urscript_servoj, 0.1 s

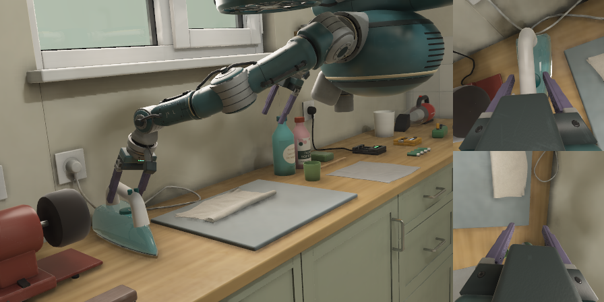R joints 93 40 -97 115 69 -66 -10, 395 -78 244, 41 22 -89, 91 -5 41, 60. L joints 42 59 -47 55 73 -47 -26, 449 472 114, 51 7 -86, -20 -96 -20, 61. Torso joints 678. Camera -542 1127 433, 68 -71 -19, -73 -68 -8
servoj([1.6232, 0.7053, -1.6846, 2.0122, 1.2012, -1.1584, -0.1746]) # right
rq_move(63) # right
servoj([0.7407, 1.0267, -0.8204, 0.9648, 1.2770, -0.8152, -0.4571]) # left
rq_move(59) # left
set_torso([0.678])

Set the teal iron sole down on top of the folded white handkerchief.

rq_move(187) # left
